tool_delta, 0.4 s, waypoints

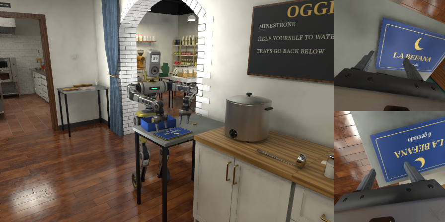R -40 659 1923, 12 99 10, 76 -16 63, 79. L 156 660 2081, -12 99 -10, -77 -16 -62, 80. Base. Camera 743, 0 25 97, 100 0 0

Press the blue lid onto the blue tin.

R500495536500500500500 L500494534500500500500 B500500500
